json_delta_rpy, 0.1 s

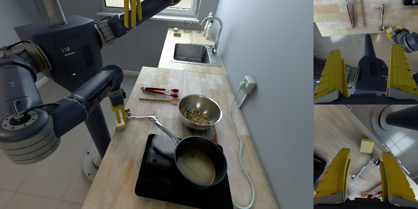R 370 -46 99, 1 0 -100, -88 47 -1, 76. L 317 181 478, 0 0 -100, 46 -89 0, 110. Camera 805 -385 675, -38 62 -69, 84 55 4

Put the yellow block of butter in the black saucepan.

{"right": {"position": {"x": -0.9, "y": -0.5, "z": -13.8}, "rotation": {"roll": -0.3, "pitch": 0.4, "yaw": -1.0}, "grip": 0.68}}
